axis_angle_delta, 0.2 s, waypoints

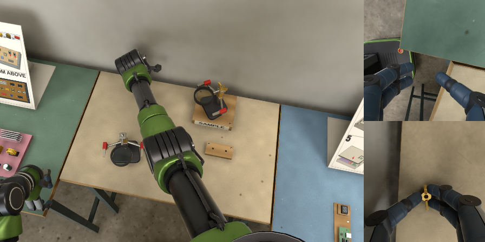R 758 -63 18, 1 0 -100, -100 6 -1, 7, tips 0 -12 145, 12 12 147, -12 11 147. L 377 220 65, -2 0 -100, 98 -17 -2, 32, tips 0 25 146, 12 -24 147, -12 -24 147. Base. Camera 126 -136 995, 43 -6 -90, -10 -99 2

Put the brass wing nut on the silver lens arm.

right position: 0.0 0.0 0.0; rotation: -0.15 -0.32 -0.94 0.2; gripper: 0.0; thumb: 0.0 0.3 -0.1; index: 0.0 -0.2 -0.1; middle: 0.0 -0.2 0.0
left position: 0.0 0.0 0.0; rotation: 1.00 0.07 0.04 0.1; gripper: 3.2; thumb: 0.0 0.0 0.0; index: 0.0 0.0 0.0; middle: 0.0 0.0 0.0
base: 0.0 0.0 0.0
